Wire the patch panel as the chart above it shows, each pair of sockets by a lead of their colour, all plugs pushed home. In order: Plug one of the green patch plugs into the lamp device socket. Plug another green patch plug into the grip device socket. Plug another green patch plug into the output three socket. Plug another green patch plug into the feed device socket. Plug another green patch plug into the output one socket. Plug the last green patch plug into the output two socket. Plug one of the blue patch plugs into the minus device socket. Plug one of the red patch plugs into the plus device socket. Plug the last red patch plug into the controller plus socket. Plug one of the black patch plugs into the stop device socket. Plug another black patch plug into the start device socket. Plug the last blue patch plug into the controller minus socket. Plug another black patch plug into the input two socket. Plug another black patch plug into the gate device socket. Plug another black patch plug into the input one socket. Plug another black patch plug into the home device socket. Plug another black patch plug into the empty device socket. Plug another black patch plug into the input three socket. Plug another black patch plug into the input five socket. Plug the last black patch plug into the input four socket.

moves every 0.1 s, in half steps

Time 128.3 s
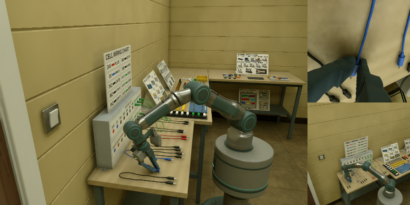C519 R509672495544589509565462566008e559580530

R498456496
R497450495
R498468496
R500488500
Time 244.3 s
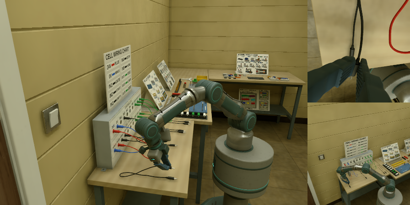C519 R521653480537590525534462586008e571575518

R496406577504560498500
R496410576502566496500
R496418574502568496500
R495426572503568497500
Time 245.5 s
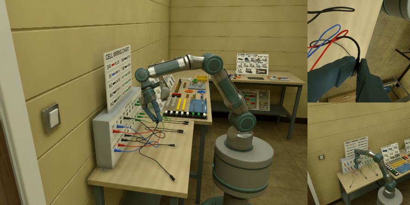C519 R511620527534586462584455472008e581549561

R470506576499566498500
R467514577499568498500
R465526577499568498500
R464534578499568499500
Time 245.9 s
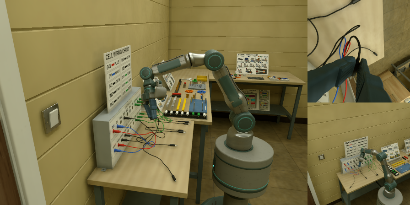C519 R503624544513585449559452435008e586546571

R461542577497568500500
R457548574497568501500
R452558573498568499500
R444568569498566499500
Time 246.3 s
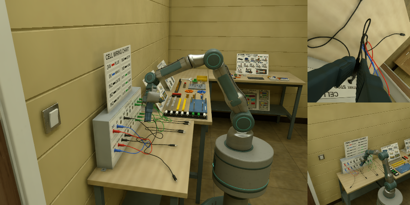C519 R493636560487584447520449416008e588545577

R437570550500560502500
R435568527500552502500
R444556496500540502500
R453540473500526502500
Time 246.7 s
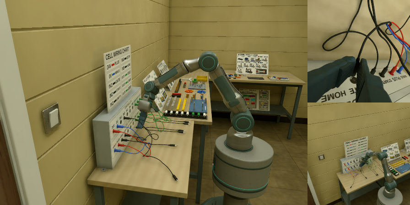C519 R480650564470583453490448415008e582549579

R465524465503514503500
R475514469
R489504483501500502500
hold
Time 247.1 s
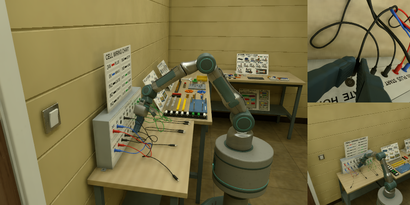C519 R475653559468583455487449415008e578551577

hold
hold
hold
hold
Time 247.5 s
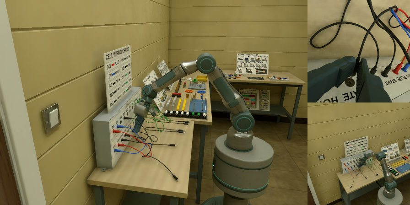C519 R475653559467583455487449415008e578551577

R502498499
hold
R498496501
R494494502
R492496502
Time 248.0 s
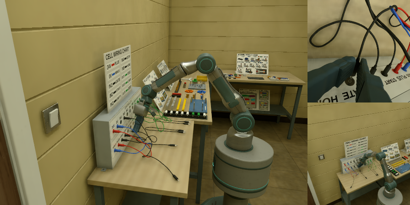C519 R474653559467583455487449415008e578552577

R490498501
R488498501
R486498502
hold
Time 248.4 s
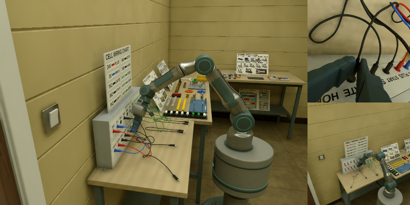C519 R471653560468583455487449415008e576553577

hold
hold
hold
R490498501
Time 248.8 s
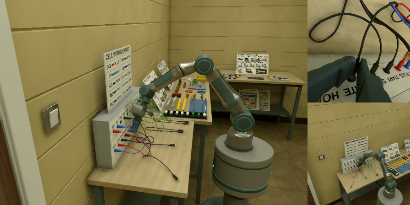C519 R471653560468583455487449415008e575553577

R482498503
R480498504
R480498504
R486498502
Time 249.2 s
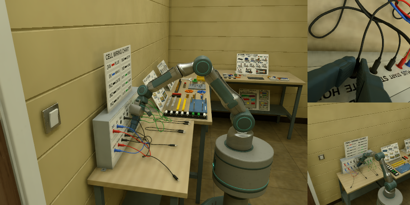C519 R468653560468583455487449415008e573555578

R492498502
R496496501
R500496500
hold
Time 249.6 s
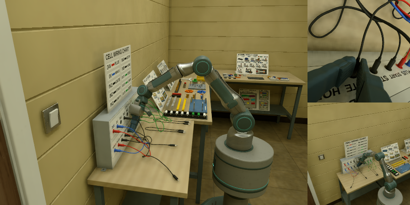C519 R468653560468583455487449415008e573555578

hold
R501496502501500502509
hold
hold
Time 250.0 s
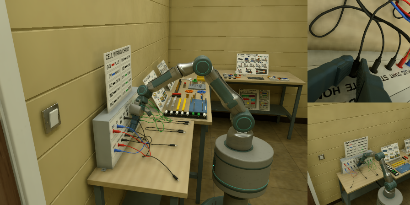C519 R468653560468583455487449415017e573555578

R502498499
R504494501
R515476502500498500500
R529454500500492500500
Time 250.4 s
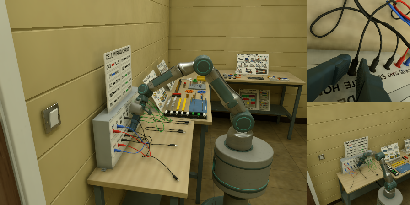C519 R470650560468583455488449415017e575554578

R540426488500476500500
R545406474501462498505
R548398457503450495500
R549400441505442495500
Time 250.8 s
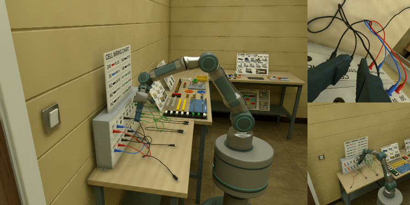C519 R479631553483585449513451414021e581549576

R554414426506434496500
R559434415506430495497
R563464407505428495500
R564490404505430498500
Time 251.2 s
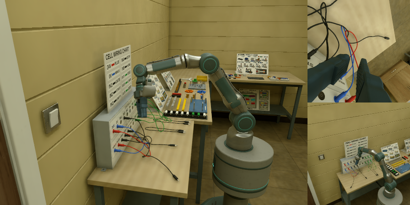C519 R491620535511587452552454428019e579550569

R563514409505430498500
R560528413506430499500
R555540418507430498500
R556544421506430500500
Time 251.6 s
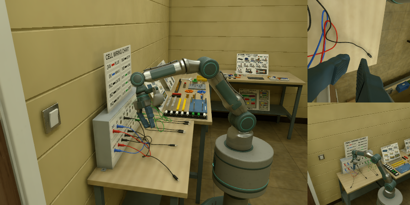C519 R503627516532589469582457461019e575554558

R554548425506430501500
R554554426505432502500
R554562424505432503500
R555568425505434503500
